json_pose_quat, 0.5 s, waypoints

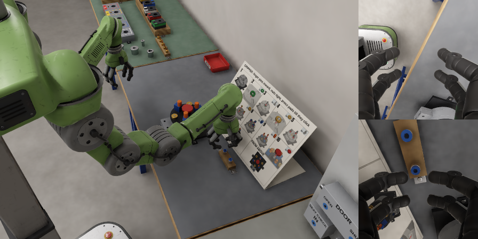R 597 -189 53, 0 0 -100, -85 52 0, 24, tips 19 -20 131, 18 20 131, -18 20 130, -18 -20 131. L 462 327 142, 0 -1 -100, 100 4 0, 52, tips 19 34 146, 18 -34 147, -18 -33 146, -18 34 147. Base. Camera -75 -721 1012, 46 55 -70, 76 -65 -1
{"right": {"position": [0.597, -0.189, 0.053], "rotation": [0.000, -0.488, 0.873, -0.002], "gripper": 0.024, "thumb": [0.019, -0.020, 0.131], "index": [0.018, 0.020, 0.131], "middle": [-0.018, 0.020, 0.130], "ring": [-0.018, -0.020, 0.131]}, "left": {"position": [0.462, 0.327, 0.142], "rotation": [0.002, 0.692, 0.722, -0.003], "gripper": 0.052, "thumb": [0.019, 0.034, 0.146], "index": [0.018, -0.034, 0.147], "middle": [-0.018, -0.033, 0.146], "ring": [-0.018, 0.034, 0.147]}, "base": [0.000, 0.000, 0.000]}

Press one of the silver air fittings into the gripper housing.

{"right": {"index": [0.018, 0.021, 0.131], "middle": [-0.018, 0.020, 0.131]}, "left": {"position": [0.459, 0.335, 0.125], "rotation": [0.001, 0.682, 0.732, 0.001], "index": [0.018, -0.034, 0.146], "ring": [-0.018, 0.033, 0.147]}}
